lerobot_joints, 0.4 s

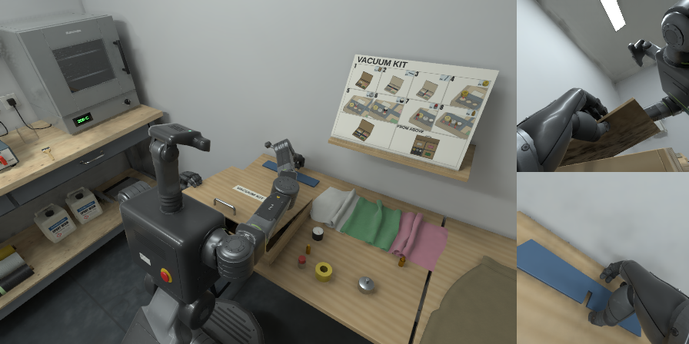R joints 93 -5 -80 32 52 -62 45, 742 -2 27, 0 1 -100, 100 -5 0, 68, tips 15 5 125, 24 89 126, 6 89 126, -10 40 66, -22 39 60. L joints 2 11 30 112 142 -90 -50, 306 226 130, 1 -100 0, -20 0 -98, 0, tips 15 -40 124, 23 -55 124, 4 -56 124, -12 -55 122, -27 -55 109. Torso joints 186. Base. Camera -268 -577 903, 63 49 -60, 58 -81 -6
{"right_j1.pos": 92.9, "right_j2.pos": -4.8, "right_j3.pos": -79.5, "right_j4.pos": 31.8, "right_j5.pos": 52.4, "right_j6.pos": -62.2, "right_j7.pos": 45.3, "right_grip.pos": 71, "right_thumb_x.pos": 14.7, "right_thumb_y.pos": 5.3, "right_thumb_z.pos": 124.8, "right_index_x.pos": 24.0, "right_index_y.pos": 88.7, "right_index_z.pos": 125.6, "right_middle_x.pos": 6.1, "right_middle_y.pos": 88.5, "right_middle_z.pos": 125.5, "right_ring_x.pos": -10.0, "right_ring_y.pos": 40.3, "right_ring_z.pos": 66.0, "right_little_x.pos": -21.7, "right_little_y.pos": 38.7, "right_little_z.pos": 59.6, "left_j1.pos": 2.5, "left_j2.pos": 10.6, "left_j3.pos": 30.4, "left_j4.pos": 111.9, "left_j5.pos": 142.3, "left_j6.pos": -89.8, "left_j7.pos": -49.7, "left_grip.pos": 0, "left_thumb_x.pos": 15.2, "left_thumb_y.pos": -39.8, "left_thumb_z.pos": 123.7, "left_index_x.pos": 22.7, "left_index_y.pos": -54.7, "left_index_z.pos": 124.3, "left_middle_x.pos": 3.9, "left_middle_y.pos": -55.5, "left_middle_z.pos": 123.7, "left_ring_x.pos": -12.4, "left_ring_y.pos": -55.2, "left_ring_z.pos": 122.0, "left_little_x.pos": -27.5, "left_little_y.pos": -55.1, "left_little_z.pos": 108.7, "t1.pos": 185.7, "forward.pos": 0.0, "left.pos": 0.0, "turn_left.pos": 0.0}

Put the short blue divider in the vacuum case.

{"right_j1.pos": 92.8, "right_j2.pos": -4.0, "right_j3.pos": -79.6, "right_j4.pos": 33.3, "right_j5.pos": 52.2, "right_j6.pos": -62.6, "right_j7.pos": 45.9, "right_grip.pos": 71, "right_thumb_x.pos": 14.8, "right_thumb_y.pos": 5.2, "right_thumb_z.pos": 124.8, "right_index_x.pos": 23.9, "right_index_y.pos": 88.2, "right_index_z.pos": 125.6, "right_middle_x.pos": 6.0, "right_middle_y.pos": 88.6, "right_middle_z.pos": 125.6, "right_ring_x.pos": -10.0, "right_ring_y.pos": 40.4, "right_ring_z.pos": 66.0, "right_little_x.pos": -21.4, "right_little_y.pos": 38.6, "right_little_z.pos": 59.6, "left_j1.pos": 2.4, "left_j2.pos": 10.6, "left_j3.pos": 30.2, "left_j4.pos": 112.1, "left_j5.pos": 142.2, "left_j6.pos": -89.6, "left_j7.pos": -49.5, "left_grip.pos": 0, "left_thumb_x.pos": 17.4, "left_thumb_y.pos": -68.2, "left_thumb_z.pos": 109.5, "left_index_x.pos": 19.9, "left_index_y.pos": -40.1, "left_index_z.pos": 117.2, "left_middle_x.pos": 4.9, "left_middle_y.pos": -50.6, "left_middle_z.pos": 121.4, "left_ring_x.pos": -11.8, "left_ring_y.pos": -50.4, "left_ring_z.pos": 120.1, "left_little_x.pos": -27.6, "left_little_y.pos": -53.0, "left_little_z.pos": 107.7, "t1.pos": 185.8, "forward.pos": -0.1, "left.pos": -0.1, "turn_left.pos": 0.0}
